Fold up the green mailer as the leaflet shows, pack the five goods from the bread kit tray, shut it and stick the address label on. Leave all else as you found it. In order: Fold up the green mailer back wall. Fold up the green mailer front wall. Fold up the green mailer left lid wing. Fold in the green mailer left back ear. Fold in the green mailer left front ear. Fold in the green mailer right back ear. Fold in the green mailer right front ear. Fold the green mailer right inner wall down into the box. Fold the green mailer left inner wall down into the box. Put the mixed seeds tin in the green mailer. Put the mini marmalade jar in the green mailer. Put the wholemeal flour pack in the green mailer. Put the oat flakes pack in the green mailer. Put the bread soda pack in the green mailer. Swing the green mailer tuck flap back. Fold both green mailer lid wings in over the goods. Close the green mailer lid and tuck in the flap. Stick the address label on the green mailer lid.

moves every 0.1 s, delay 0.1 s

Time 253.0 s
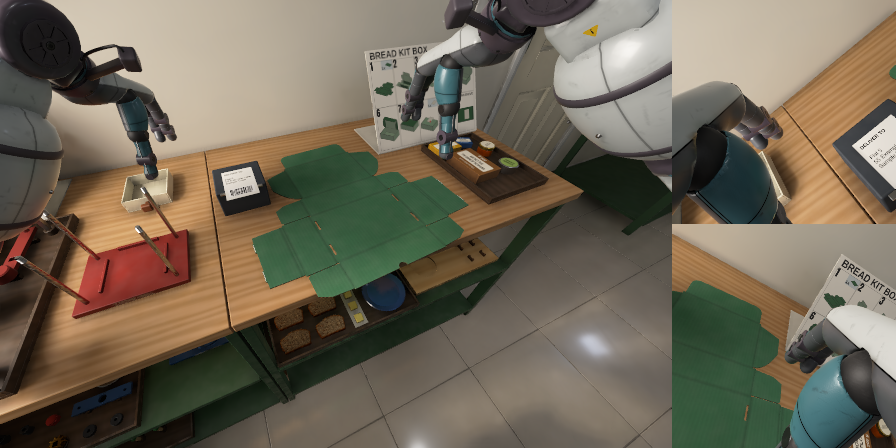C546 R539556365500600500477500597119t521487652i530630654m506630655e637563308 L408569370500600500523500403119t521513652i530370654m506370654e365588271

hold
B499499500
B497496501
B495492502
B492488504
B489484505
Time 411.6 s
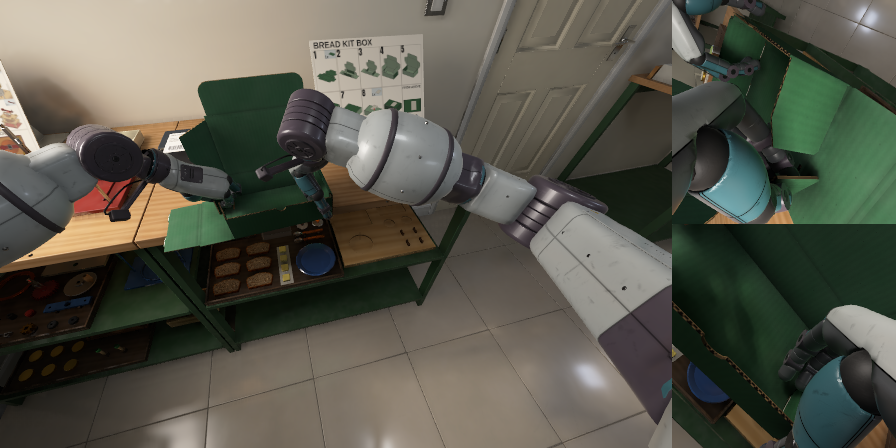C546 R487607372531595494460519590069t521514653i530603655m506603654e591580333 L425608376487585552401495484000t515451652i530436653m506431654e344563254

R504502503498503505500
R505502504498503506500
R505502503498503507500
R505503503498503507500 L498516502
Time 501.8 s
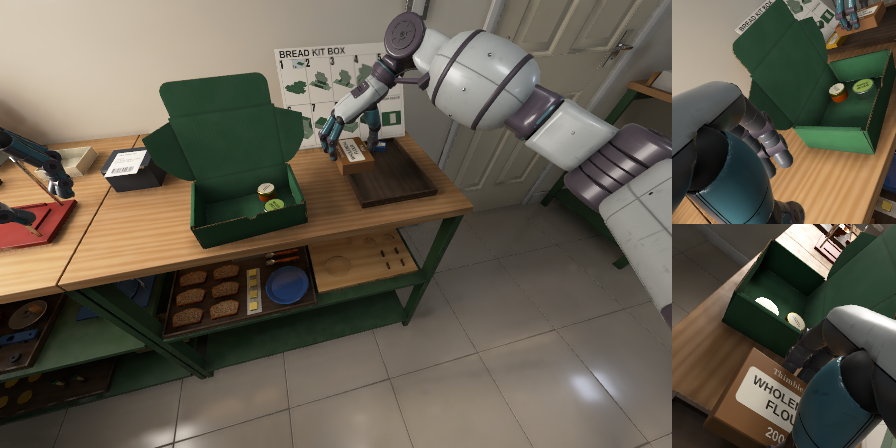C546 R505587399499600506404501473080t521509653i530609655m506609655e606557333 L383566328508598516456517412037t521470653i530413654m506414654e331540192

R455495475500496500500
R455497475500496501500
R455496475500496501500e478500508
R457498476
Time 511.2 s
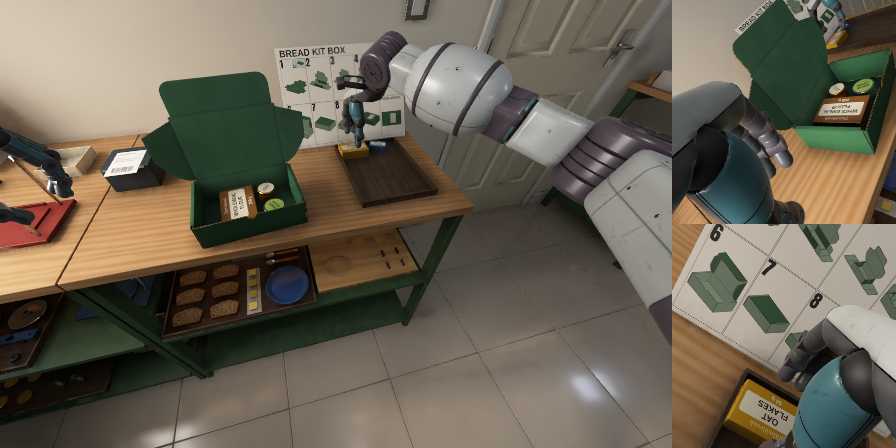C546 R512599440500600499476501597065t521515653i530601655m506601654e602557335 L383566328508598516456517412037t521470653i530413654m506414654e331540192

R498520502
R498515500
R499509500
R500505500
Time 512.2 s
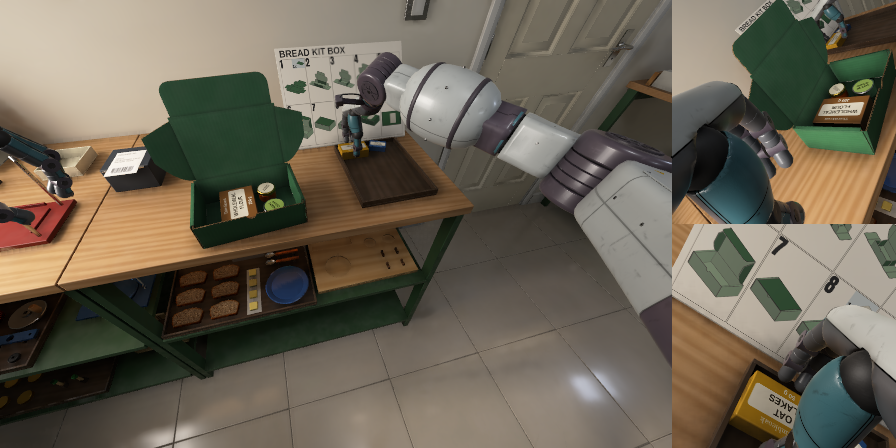C546 R511606440500600500476500597065t521515653i530601655m506601654e601560335 L383566328508598516456518412037t521470653i530413654m506414654e331540192

R500505500e500498500
R500504500
R500503500
hold
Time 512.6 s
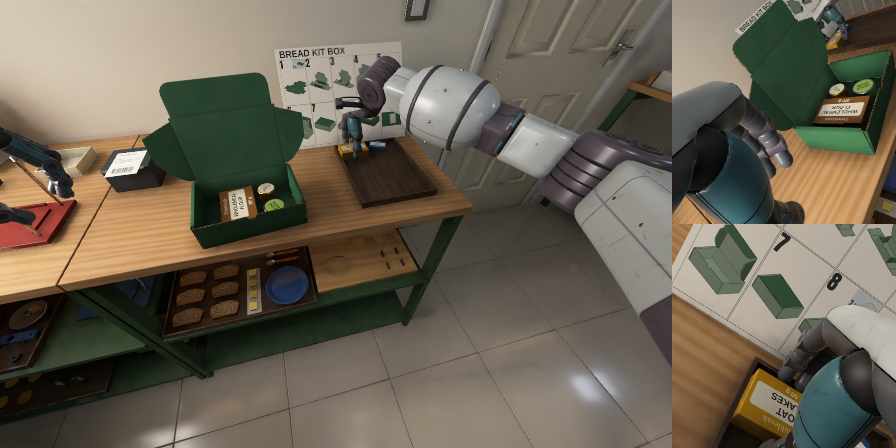C546 R511608440500600500476500597065t521515653i530600655m506601654e601560335 L383566328508598516456518412037t521470653i530413654m506414654e331540192

R500502500
R500500500
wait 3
Ri500501500
hold
Rt500504500i500497500m500497500
Rt500507500i500493500m500493500
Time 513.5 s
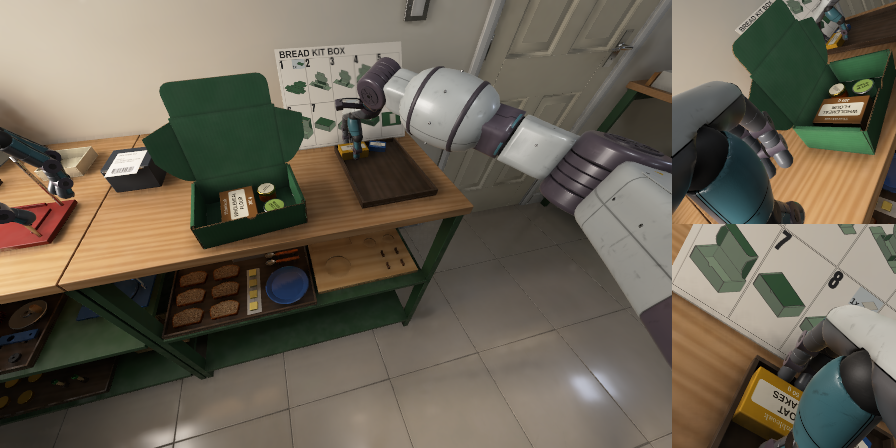C546 R511608440500600500476500597064t521515653i530600655m506600654e601561335 L383566328508598516456518412037t521470653i530413654m506414654e331540192

Rt500510500i500490500m500490500
Rt500501500i500499500m499500500
Rt500505500i500498500m500500499
Rt501510498i500495499m500499499
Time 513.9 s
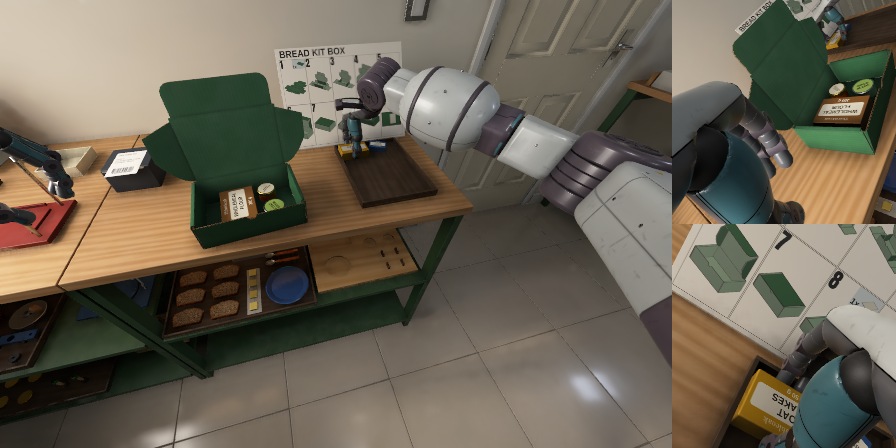C546 R511608440500600500476500597054t521521653i530595655m505595654e601561335 L383566328508598516456518412037t521470653i530413654m506414654e331540192

Rt501514498i500492499m500496499
Ri500492499
Rt500513498i500490498m500494499
hold
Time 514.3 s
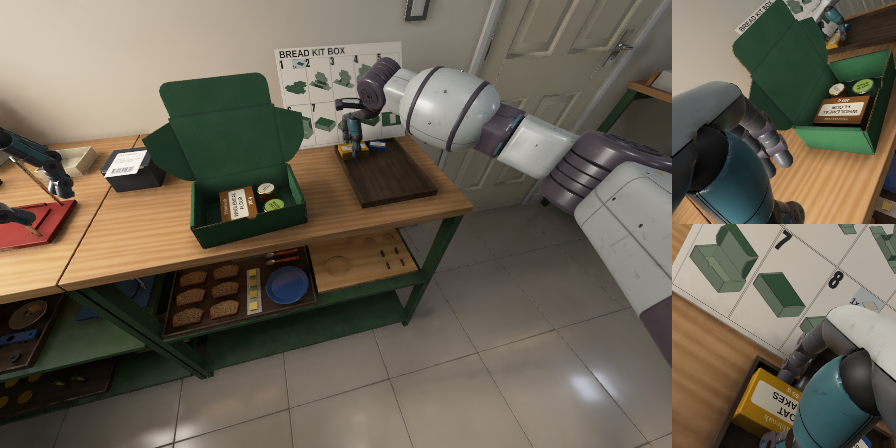C546 R511608440500600500476500597050t522524653i530594655m505595654e601561335 L383566328508598516456518412037t521470653i530413654m506414654e331540192

hold
R500499500t501513498i500491499
R501497500
R501492499
R502486498
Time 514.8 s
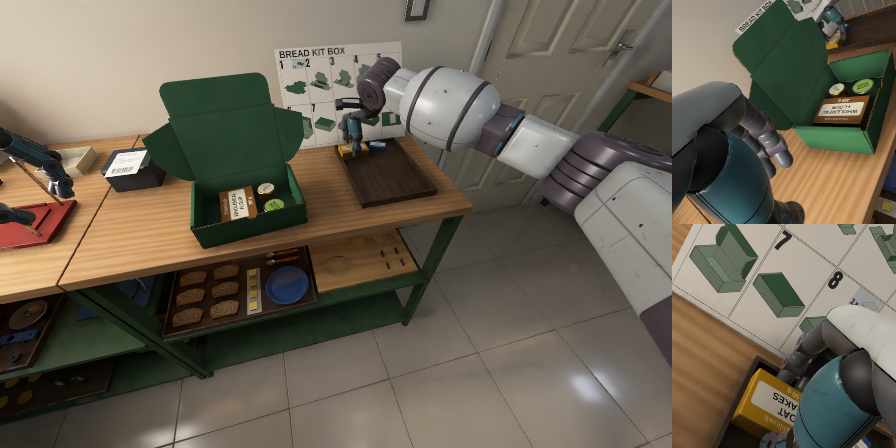C546 R512607440500600500476500597050t521523653i530593654m506594654e601560335 L383566328508598516456518412037t521470653i530413654m506414654e331540192

R502481495
R502478490
R500479480
R497482469500498499500
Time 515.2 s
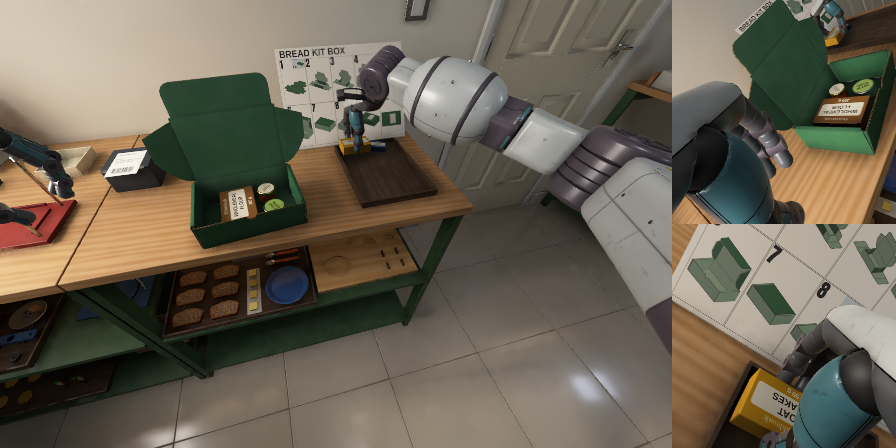C546 R512600437500600500476500597050t521523653i530593654m506594654e604558334 L383566328508598516456518412037t521470653i530413654m506414654e331540192

R496483461e520493491
R495482458499497500500
R495481456
R492484455499497500500e516494492
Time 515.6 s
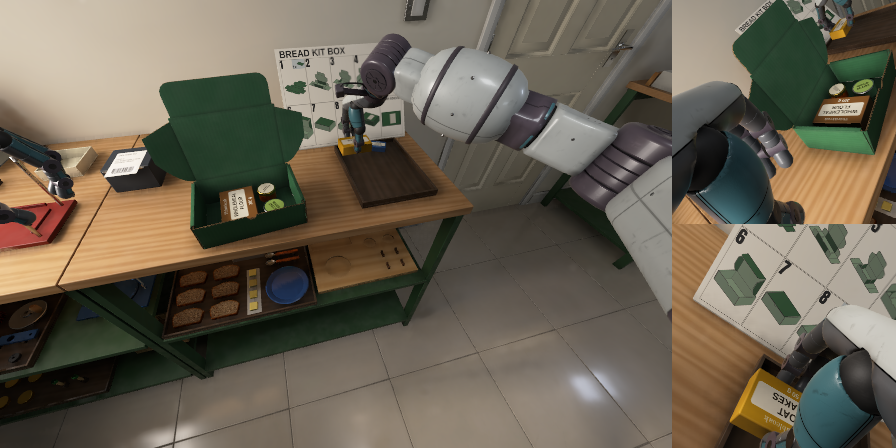C546 R511594424500600501474499596050t521523653i530593654m506594654e611556331 L383566328508598516456518412037t521470653i530413654m506414654e331540192

R486487456499497500500
R478490458499497500500
R471494461499498500500
R466496463499498500500e487499508
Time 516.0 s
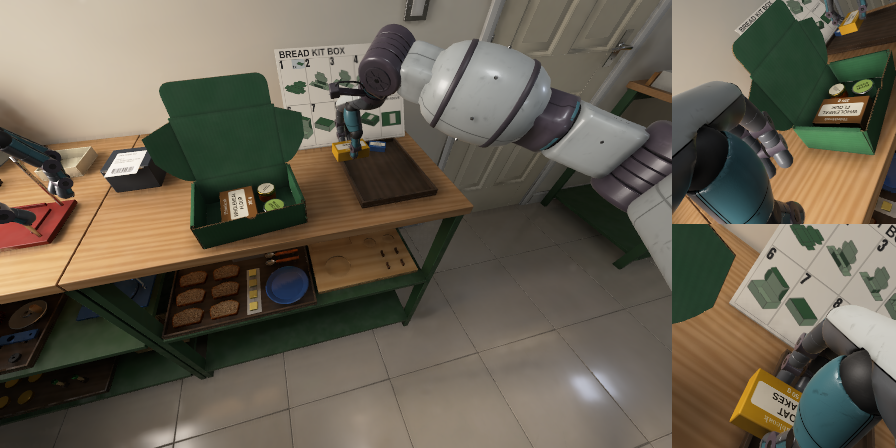C546 R504588405500600501470499595050t521523653i530593654m506594654e614555329 L383566328508598516456518412037t521470653i530413654m506414654e331540192

R463497464499497500500
R461496464
R460497465499498499500e475500513
R459498468499498499500
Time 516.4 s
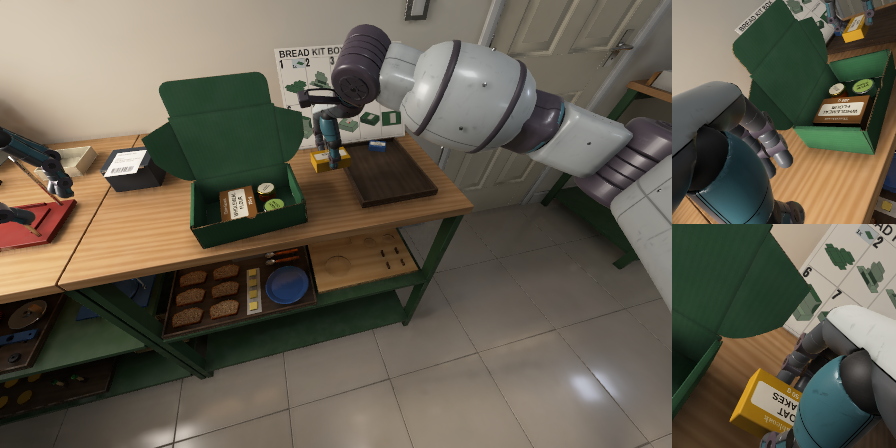C546 R490586390500600501467499594050t521523653i530593654m506594654e606555333 L383566328508598516456517412037t521470653i530413654m506414654e331540192

R457499472
R455499476e463501515
R451500480
R449500483e454499515
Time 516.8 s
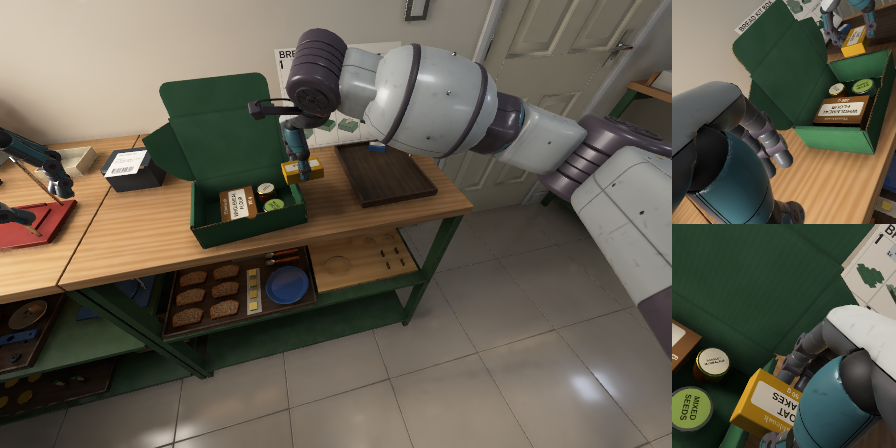C546 R472586380501600500466500594050t521523653i530593654m506594654e591555339 L383566328508598515456517412037t521470653i530413654m506414654e331540192

R449502482
R451501483
R454503482e457501508
R458506483
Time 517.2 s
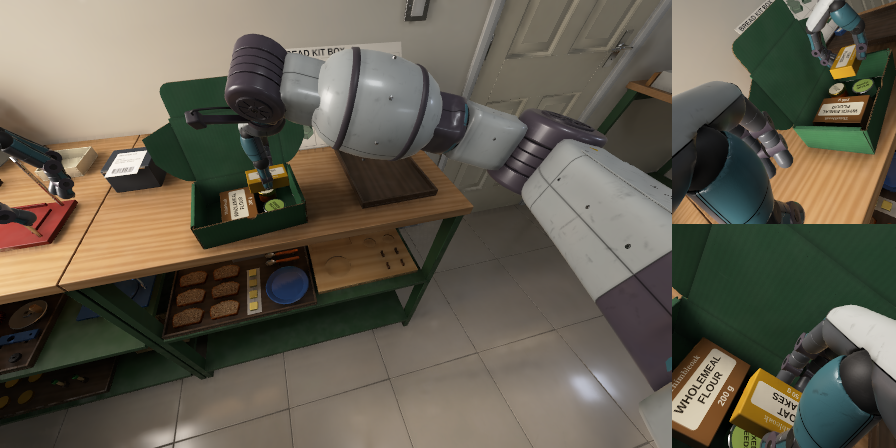C546 R455587374501600500466501594050t521523653i530593654m506594654e577556343 L383566328508598515456517412037t521470653i530413654m506414654e331540192

R466513486
R474522489
R484525494e488513499
R491525496
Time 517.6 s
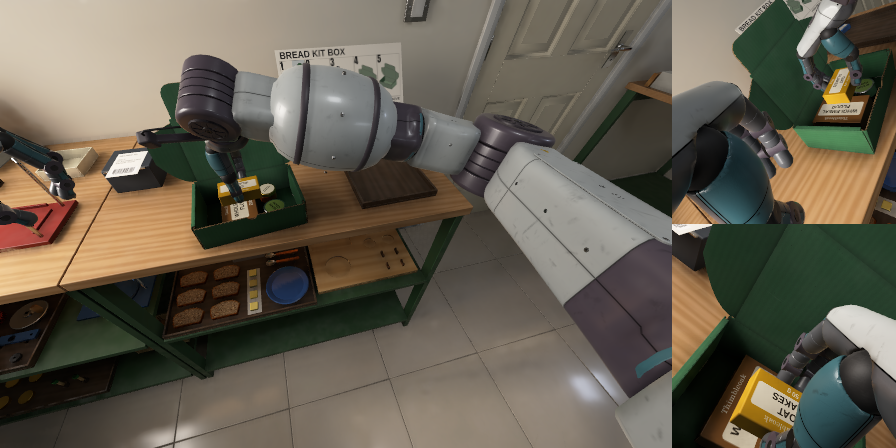C546 R440592368501600500466501594050t521523653i530593654m506594654e563559345 L383567328508598515456517412037t521470653i530413654m506414654e331540192

R497520499
R499516500
R501509501
R501505500
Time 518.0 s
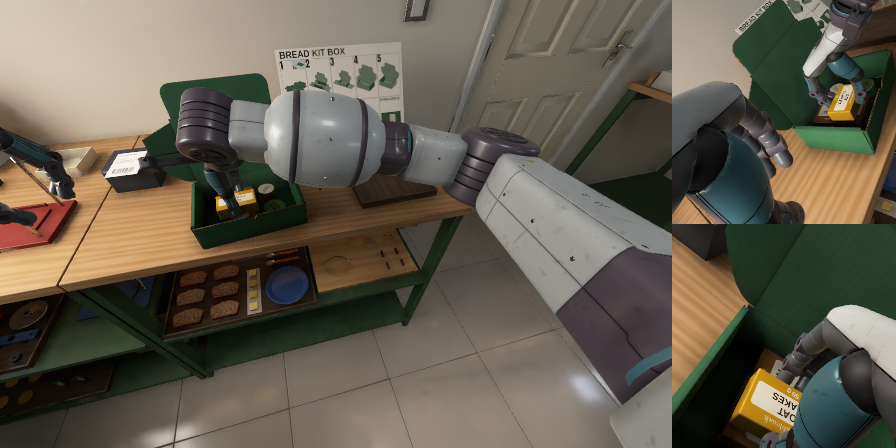C546 R438601367501600500466501594050t521523653i530593654m506594654e562564344 L383567328508598516456518412037t521470653i530413654m506414654e331540192

hold
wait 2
R500500500
R500502500
R500503500
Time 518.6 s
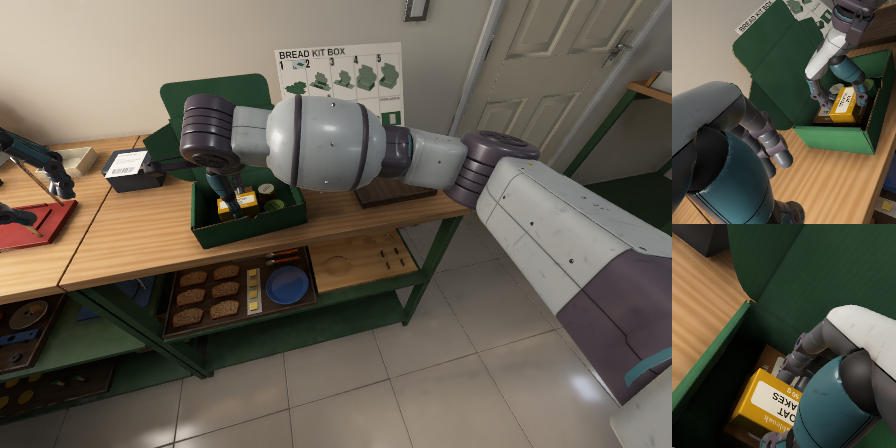C546 R438602367501600500466500594050t521523653i530593654m506594654e562564344 L383567328508598516456518412037t521470653i530413654m506414654e331540192

R500503500
R500500500
R500500500500500500500
hold
hold
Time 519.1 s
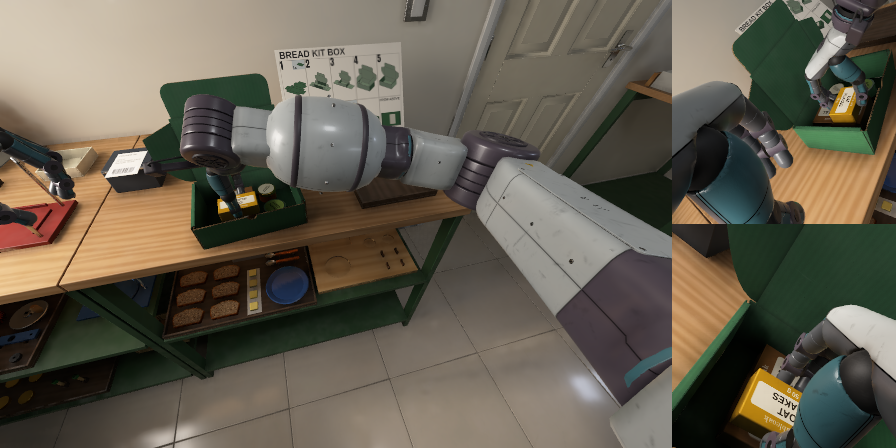C546 R438602367501600500466500594050t521523653i530593654m506594654e562564344 L383567328508598516456518412037t521470653i530413654m506414654e331540192

R500500500
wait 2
R500502500
Rt501507499i500495499m500497499
R500502500t500501500i500499500m500499500
Rt500499500i500501500m500501500
hold
Rt500499500i500501500m500502500
Ri500501500
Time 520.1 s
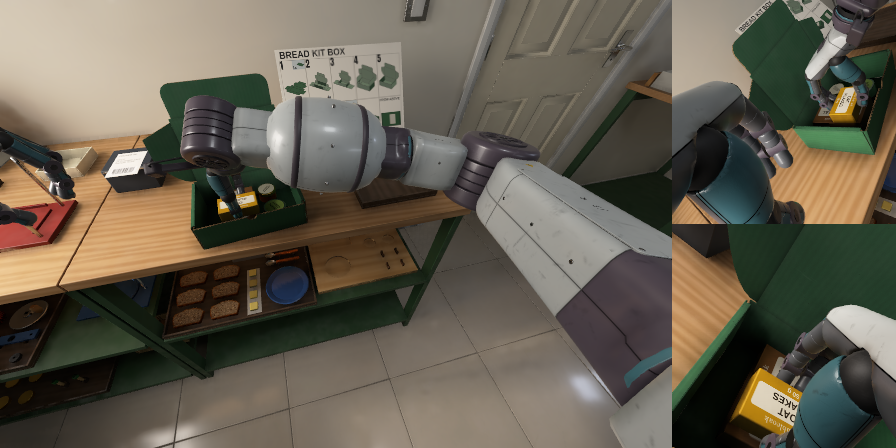C546 R438602367500600500466500594053t521521653i530594654m506595654e562564344 L383567328508598516456518412037t521470653i530413654m506414654e331540192

Rt500497500i500503500m500503500
Ri500504500
Ri500502500m500501500
hold
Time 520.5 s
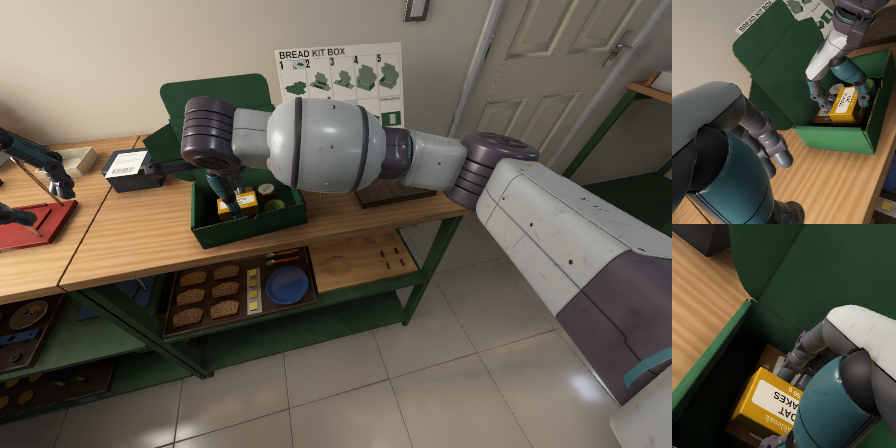C546 R438602367501600500466500594059t521519653i530598654m505598654e562564344 L383567328508598516456518412037t521470653i530413654m506414654e331540192

R500499500
R500497500
R500496500
R501496499m500501500
R501494499
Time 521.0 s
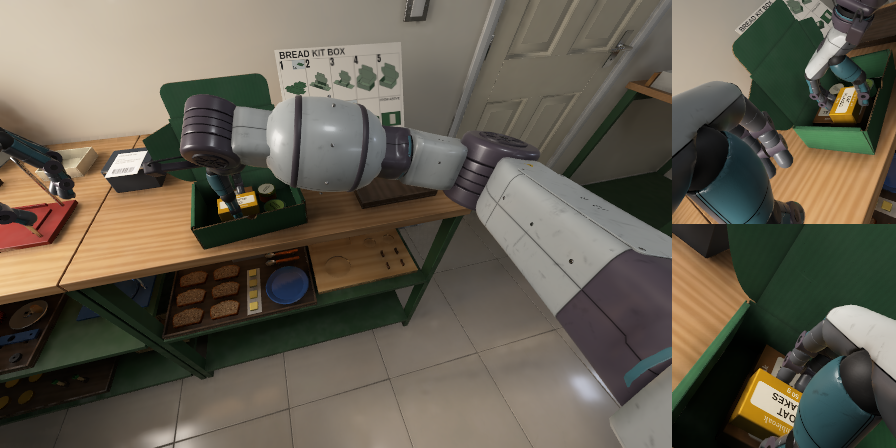C546 R438601367501600500466500594059t521518653i530598654m505597654e562564344 L383567328508598516456518412037t521470653i530413654m506414654e331540192

R501487500
R502478501
R505472502500499500500
R506475502e506485502
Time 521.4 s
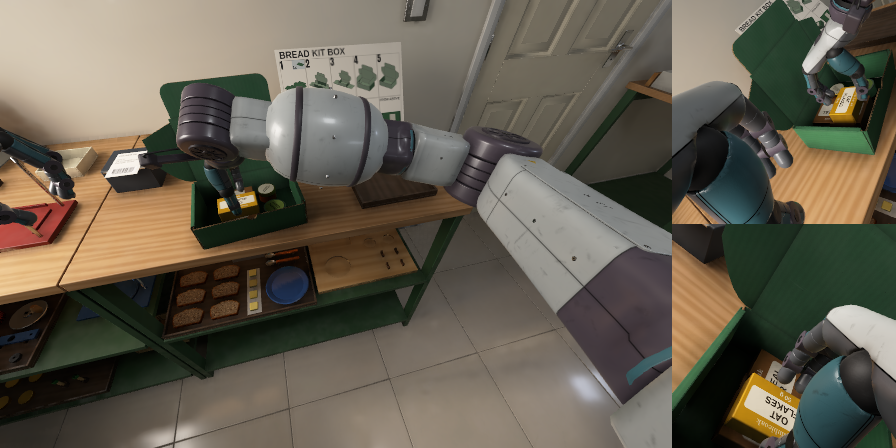C546 R438597367500600500466500594059t521518653i530598654m505598654e562562344 L383567328508598516456518412037t521470653i530413654m506414654e331540192

R504487501500499500500
hold
hold
hold
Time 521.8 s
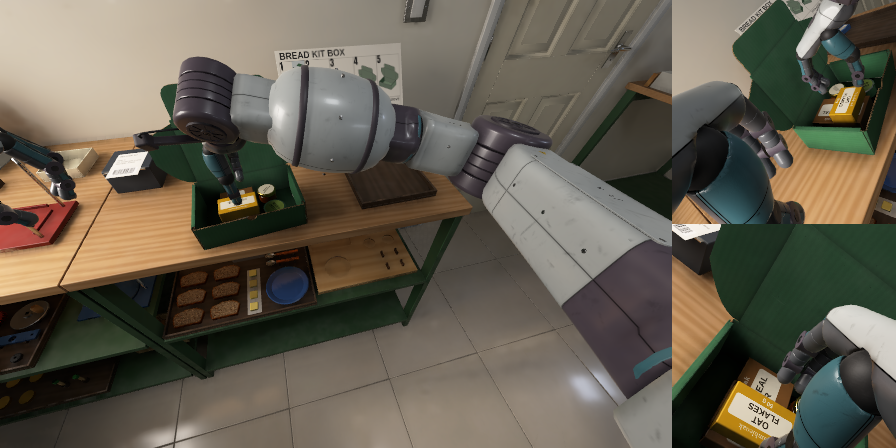C546 R440591368500600500464500593059t521518653i530598654m505598654e563559345 L383567328508598516456517412037t521470653i530413654m506414654e331540192

hold
hold
R514496506500497500500t500499500
R529492512500493500500i500501500
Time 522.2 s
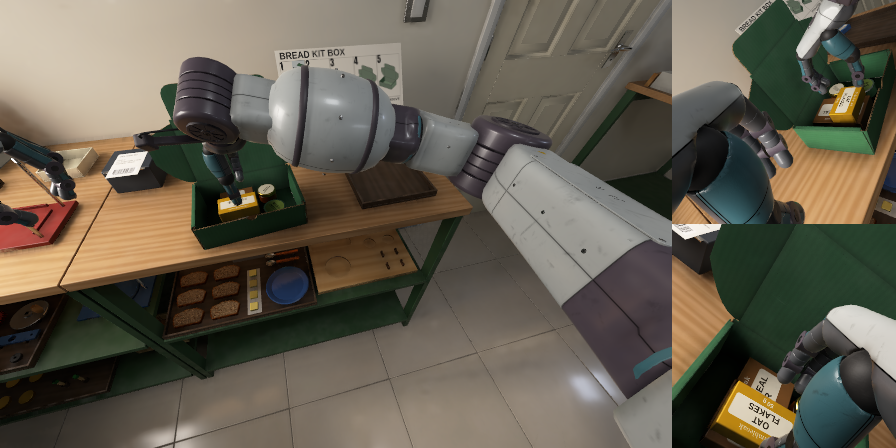C546 R441591368501600500463500593059t521518653i530598654m505598654e565559345 L383567328508598516456518412037t521470653i530413654m506414654e331540192

R543492517500491501500
R548495517499489501500t500499500e555497490
R550497517499488501500
R550496518499488500500i500501500m500501500
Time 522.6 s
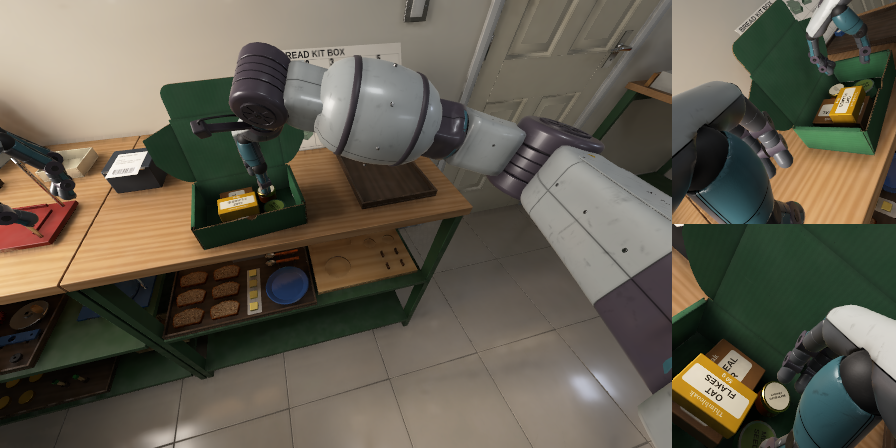C546 R457588374500600500452500588061t521517653i530598654m505598654e580558342 L383567328508598516456518412037t521470653i530413654m506414654e330540192

R550497519499488500500
R549498522499487500500e549496482
R547500525500485501500
R544501529500484501500t500499500
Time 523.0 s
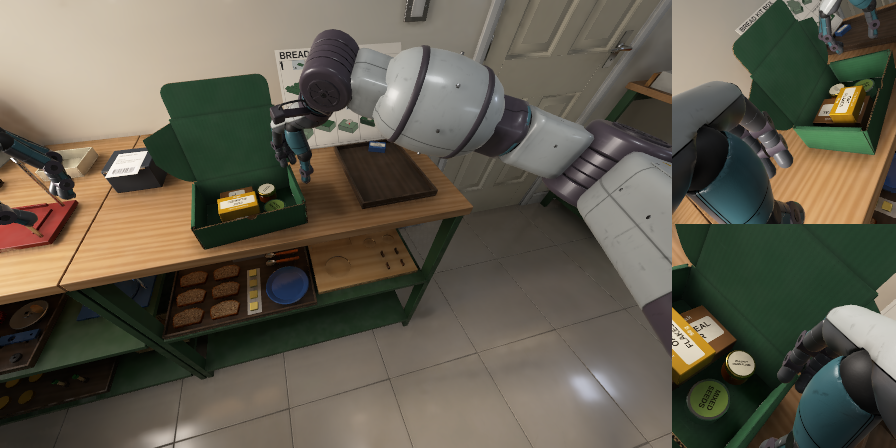C546 R479586383500600500435500576062t521517653i530599654m505599654e605556334 L383566328508598516456518412037t521470653i530413654m506414654e331540192

R544502531499484500500
R544502533499484500500e526497486
R543503533500484500500
R542504533500484500500
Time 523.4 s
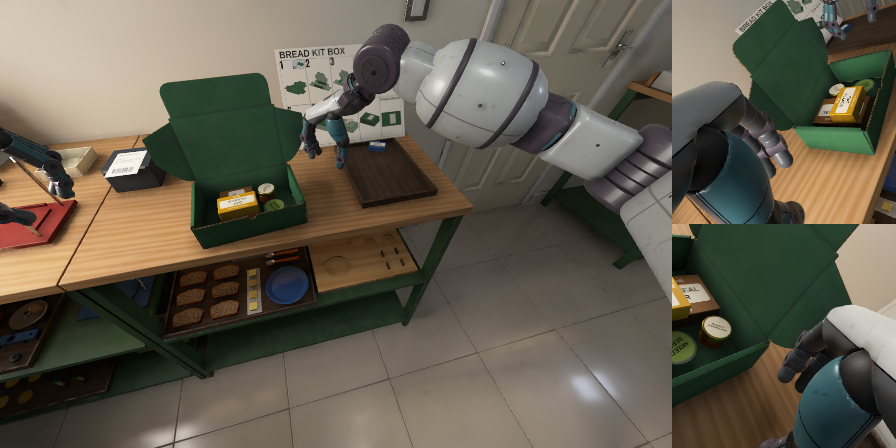C546 R496587396500600500419500559062t521516653i530599654m505599654e616555328 L383566328508598516456518412037t521470653i530413654m506414654e331540192

R538505534500484500500
R535506536500484500500
R531507540500484500500e492501504
R529509543500485500500
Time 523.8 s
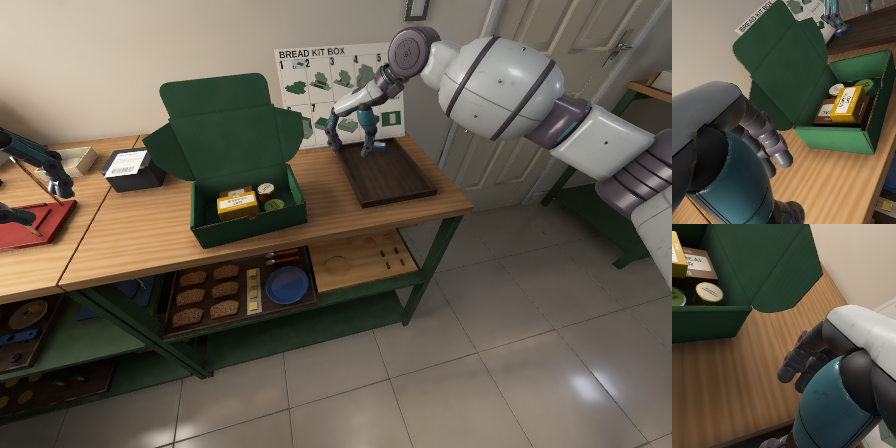C546 R511590410499600500408500539062t521516653i530599654m505599654e617557327 L383566328508598516456518412037t521470653i530413654m506414654e331540192

R527508544500485500500
R527508544500485499500t500499500i500501500m500501500
R526507545501484499500
R526508546501485499500
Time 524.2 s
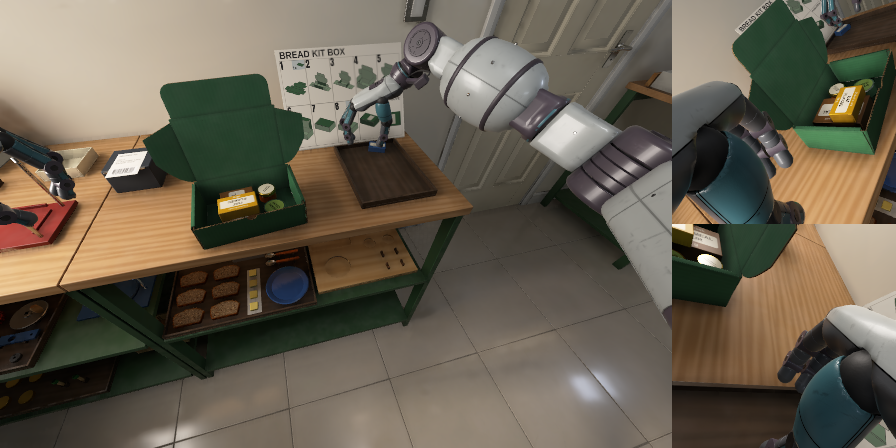C546 R520593425499600499402499522063t521516653i530600654m505600654e609558331 L383567328508598516456517412037t521470653i530413654m506414654e331540192

R524510543501486499500
R522512539500488499500
R517517531501491498500
R512522523501495498500
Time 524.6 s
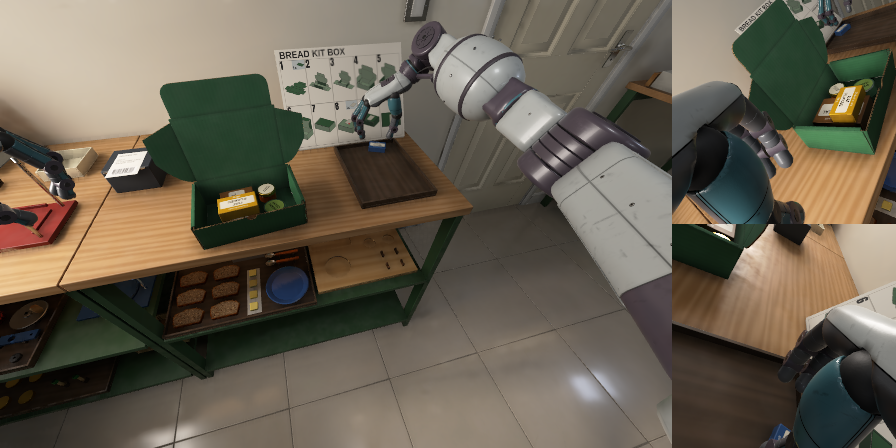C546 R531598443498600499400498502064t521516653i530600654m505600654e586554341 L383567328508598515456517412037t521470653i530413654m506414654e331540192

R506525514
R504524508
R502520504
R501515502
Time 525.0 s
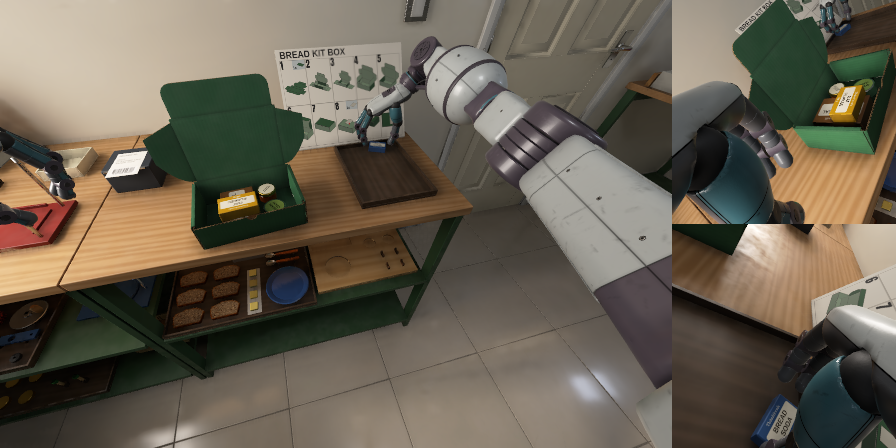C546 R533607447499600499400499500064t521516653i530600654m505600654e579554343 L383567328508598516456517412037t521470653i530413654m506414654e331540192

R500509501
hold
hold
R500500500
hold
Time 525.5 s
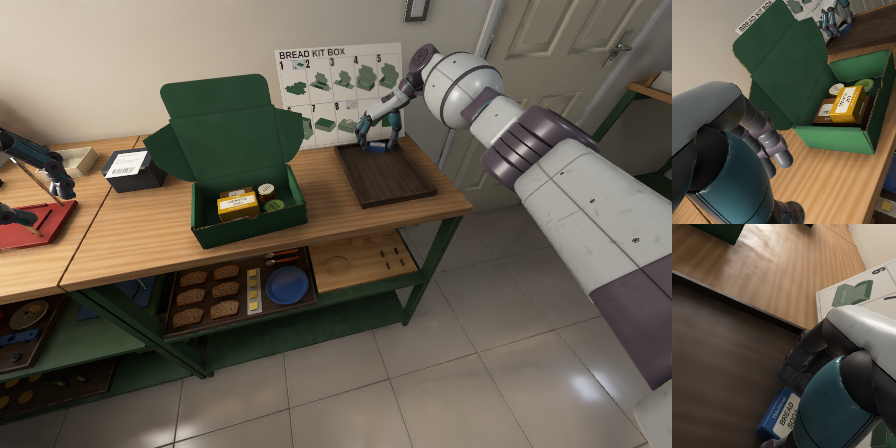C546 R533610448500600500400500500064t521516653i530600654m505600654e577556343 L383567328508598516456518412037t521470653i530413654m506414654e331540192

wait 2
R499502500
R499503500
R500504500
R501504500
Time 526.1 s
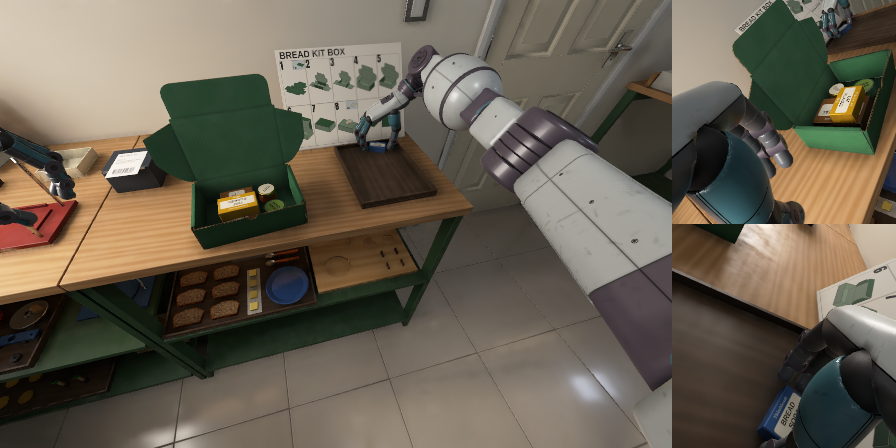C546 R533611448500600500400500500064t521516653i530600654m505600654e577556343 L383567328508598516456518412037t521470653i530413654m506414654e331540192

R500504500
R500503500
R500500500
hold
hold
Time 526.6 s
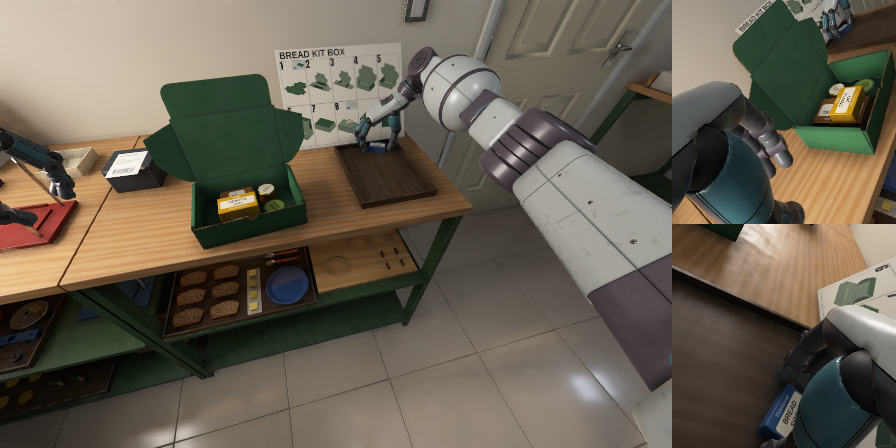C546 R533611448500600500400500500064t521515653i530600654m505600654e577556343 L383567328508598516456518412037t521470653i530413654m506414654e331540192

hold
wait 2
Rt500503500i500498500m500498500
Rt500506500i500494500m500495500
Rt500510500i500491500m500491500
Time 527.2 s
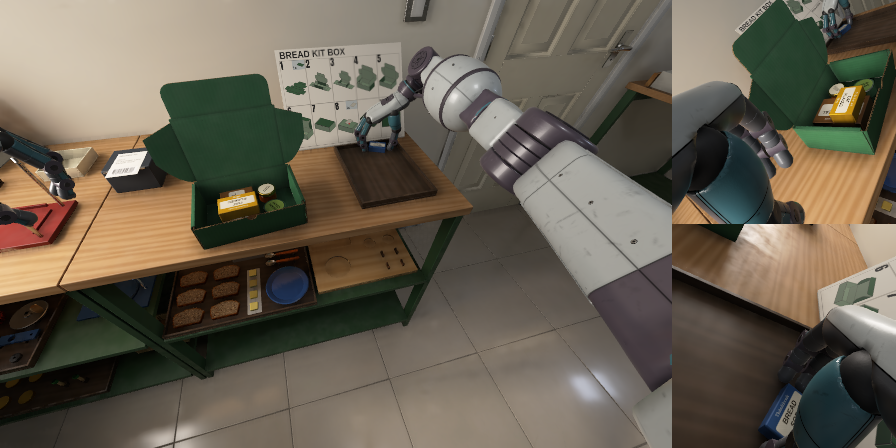C546 R533611448500600500400500500061t521517653i530598654m505598654e577556343 L383567328508598516456518412037t521470653i530413654m506414654e331540192

Rt500511500i500490500m500490500
Rt501503500i500499500m500501500
Rt501507499i499497499m500502500
Rt501511498i499495499m501501499
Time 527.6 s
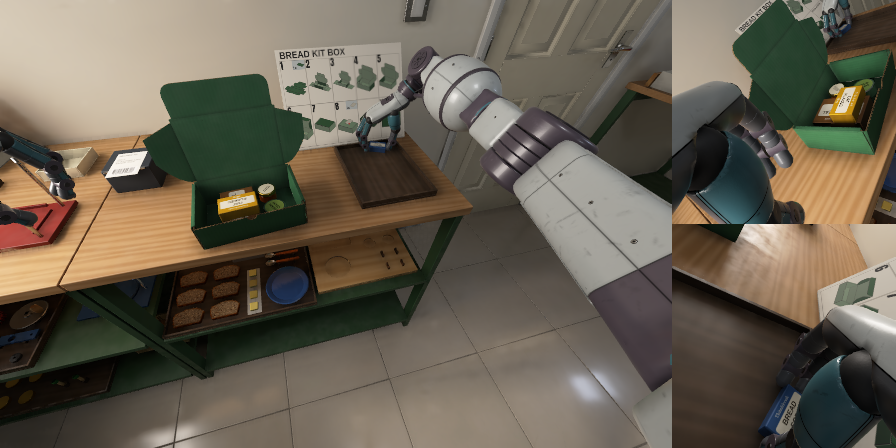C546 R533611448500600500400500500053t521521653i530595655m505594654e577556343 L383567328508598516456518412037t521470653i530413654m506414654e331540192

hold
Rt501511499i500490499m500496500
hold
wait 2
R500500501
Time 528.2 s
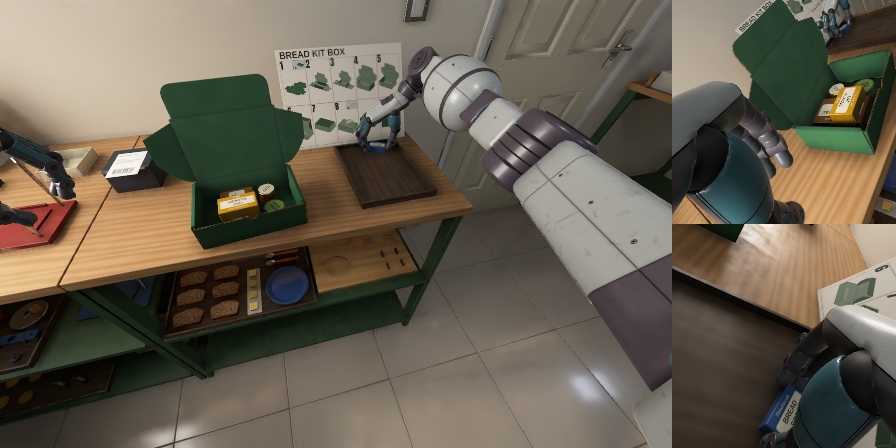C546 R533611448500600500400500500051t521522653i530594655m505593654e577556343 L383567328508598516456518412037t521470653i530413654m506414654e331540192

R500498501
R501493500
R502488499t500513498i499492499m501495499
R501482495m501492498
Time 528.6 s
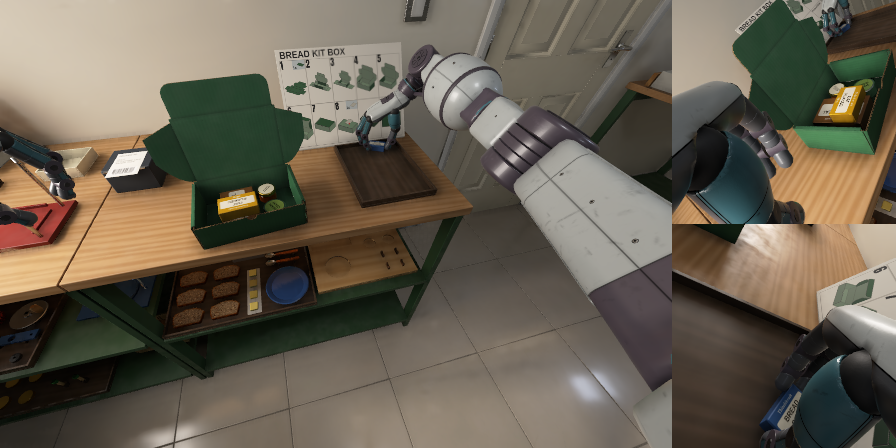C546 R533609447500600500400500500045t522526653i530587654m505595655e578556343 L383567328508598516456518412037t521470653i530413654m506414654e331540192

R497479491500499500500
R491479481500498500500t499511498m501491498
R484481472500498501500
R478484463501497501500
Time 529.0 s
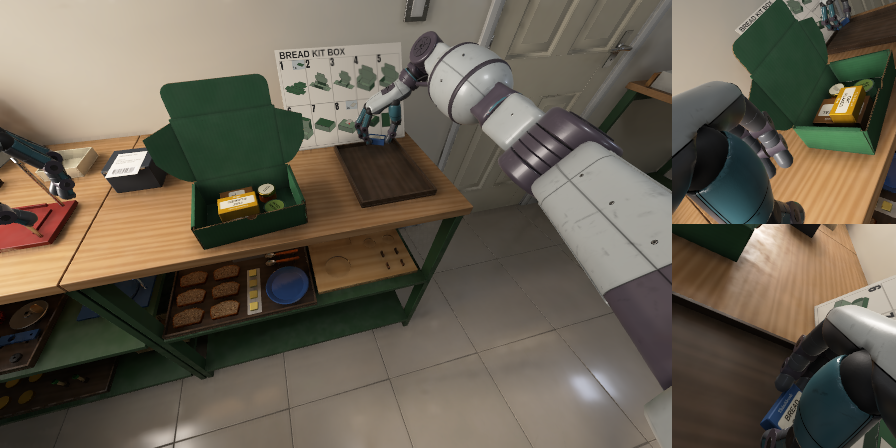C546 R530601441500600501400500498044t522526653i530587654m505594655e588557340 L383567328508598516456518412037t521470653i530413654m506414654e331540192

R476485459501496501500e535509486
R475486456501496501500
R476486455500496501500
R474486456500496501500
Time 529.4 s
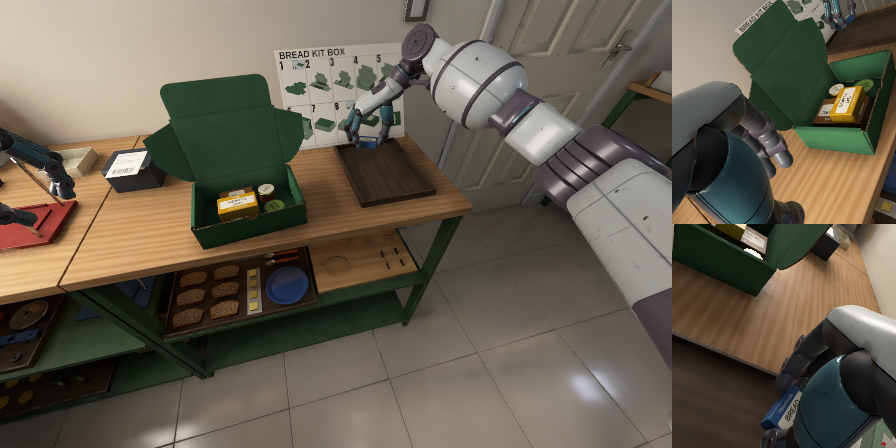C546 R520595424500600503400500493044t522526653i530587654m505594655e601561335 L383567328508598516456518412037t521470653i530413654m506414654e331540192

R473485458500496501500
R470488461500496501500e509501496
R467490464499496501500
R463493467499495501500
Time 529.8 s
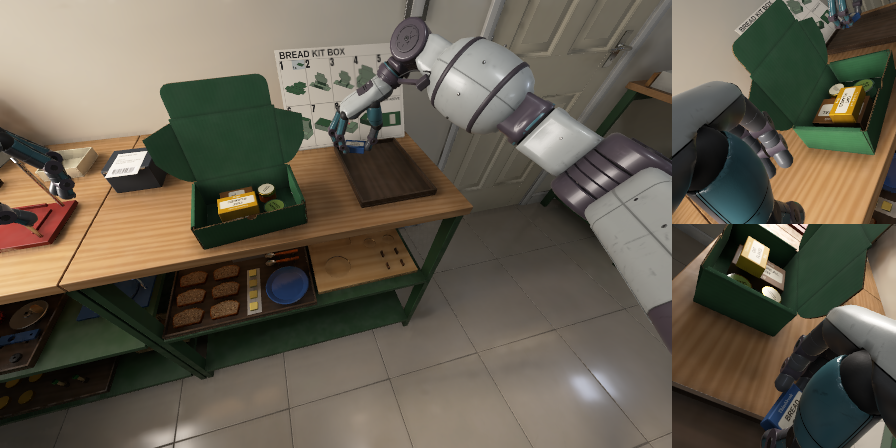C546 R509590408500600504401500488044t522526653i530587654m505594655e606561332 L383567328508598516456518412037t521470653i530413654m506414654e331540192

R459494469500494501500t498510498i500497500
R456496471500494501500e484502507
R455496472500494501500
R456496473500495500500
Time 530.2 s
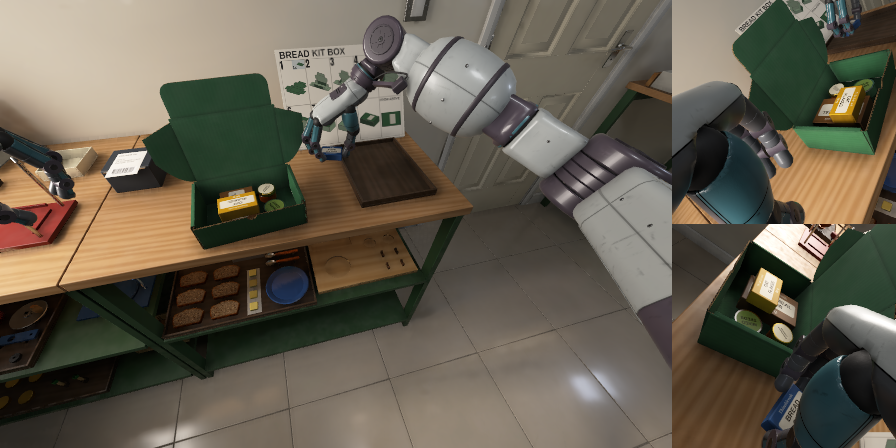C546 R494588398499600504402500481044t521526653i530587654m506594655e602562334 L383567328508598516456517412037t521470653i530413654m506414654e331540192

R455497473500495500500
R454499477500496501500e475501509
R453501481
R451503485
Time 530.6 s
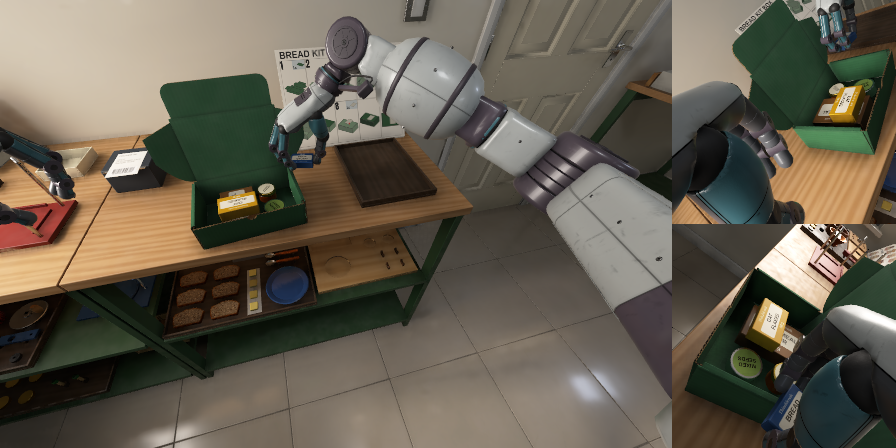C546 R473587387498600505403500475044t521526653i530586654m506594655e590563339 L383567328508598516456517412037t521470653i530413654m506414654e331540192

R448504486
R448504488e462499510
R450503490
R454503491
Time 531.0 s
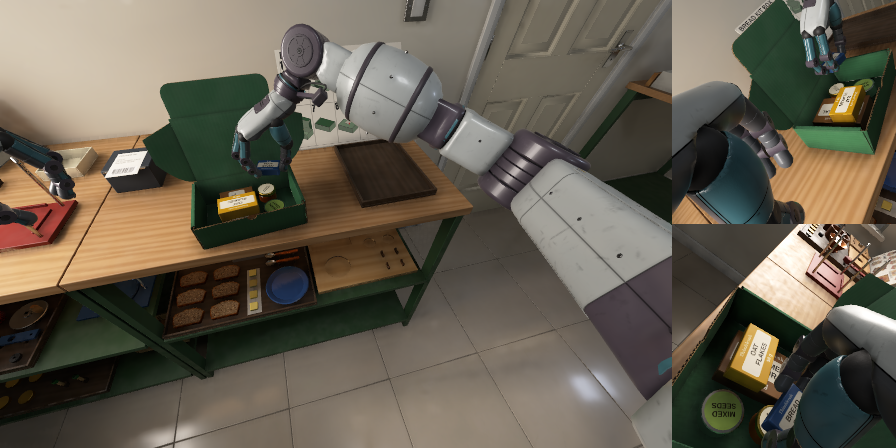C546 R453589382499600504403500475044t521526653i530586654m506594655e575563342 L383567328508598515456517412037t521470653i530413654m506414654e331540192

R457505492
R464511495
R471517497
R481522499e486507499
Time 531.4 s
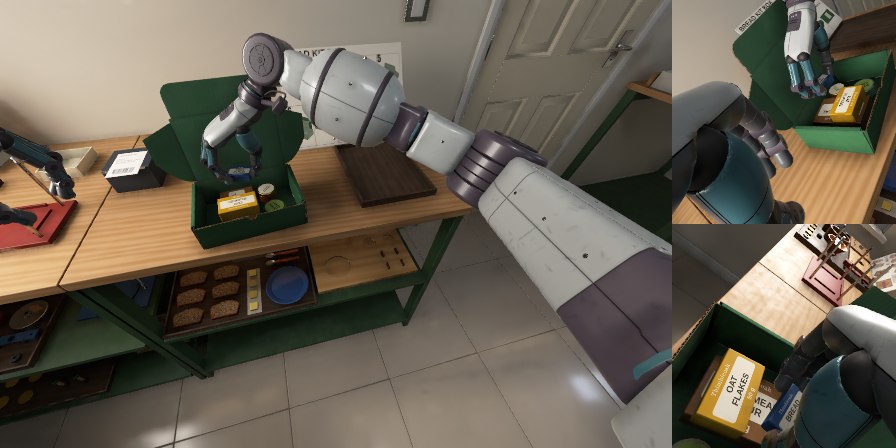C546 R439592380498600504403500475044t521526653i530586654m506594655e564564344 L383567328508598516456517412037t521470653i530413654m506414654e331540192

R489523499
R496520500
R498517500
R499510500
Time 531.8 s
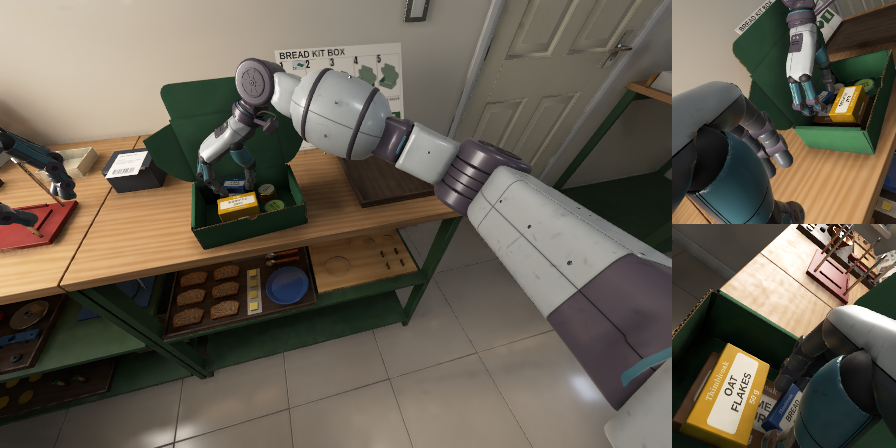C546 R435601380498600504403499475044t521526653i530586654m506594655e560568343 L383567328508598516456517412037t521470653i530413654m506414654e331540192

R500505500t500511498i500498499m501490497
hold
R500501500
hold
